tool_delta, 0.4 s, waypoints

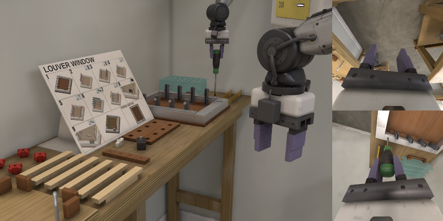R 211 225 1592, 1 100 0, -100 1 4, 29. L 198 253 627, 0 100 -1, 66 0 -75, 52. Base. Camera 453, 0 28 96, 100 0 0

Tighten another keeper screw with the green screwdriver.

R502500502500499503472 L500501500 B500500500
